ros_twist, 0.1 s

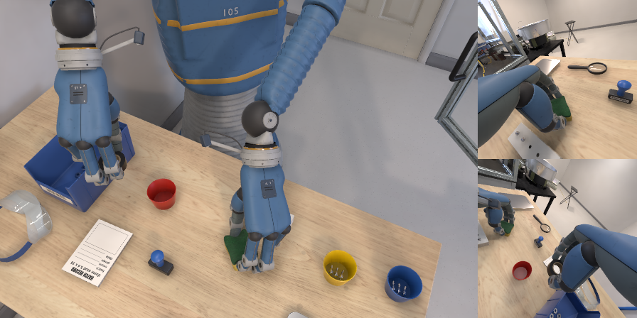R 661 -441 1055, 0 0 -100, 97 -26 0, 51, tips 27 33 198, 42 108 200, 11 112 199, -19 69 90. L 882 -199 893, 6 -27 -96, -100 -5 -5, 60, tips 26 -34 198, 42 -119 199, 12 -120 200, -18 -66 99. Camera 1269 -324 1761, -59 18 -79, 30 95 0

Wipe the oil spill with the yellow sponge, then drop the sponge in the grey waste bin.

right_twist: {linear: {x: 0.000, y: 0.000, z: 0.000}, angular: {x: 0.00, y: 0.00, z: 0.00}}
right_gripper: {position: 0.036}
right_thumb: {thumb_x: 0.000, thumb_y: 0.000, thumb_z: 0.000}
right_index: {index_x: 0.000, index_y: 0.000, index_z: 0.000}
right_middle: {middle_x: 0.000, middle_y: 0.000, middle_z: 0.000}
right_ring: {ring_x: 0.000, ring_y: 0.000, ring_z: 0.000}
left_twist: {linear: {x: 0.000, y: -0.056, z: 0.000}, angular: {x: 0.00, y: 0.00, z: 0.00}}
left_gripper: {position: 0.045}
left_thumb: {thumb_x: 0.000, thumb_y: 0.000, thumb_z: 0.000}
left_index: {index_x: 0.000, index_y: 0.000, index_z: 0.000}
left_middle: {middle_x: 0.000, middle_y: 0.000, middle_z: 0.000}
left_ring: {ring_x: 0.000, ring_y: 0.000, ring_z: 0.000}
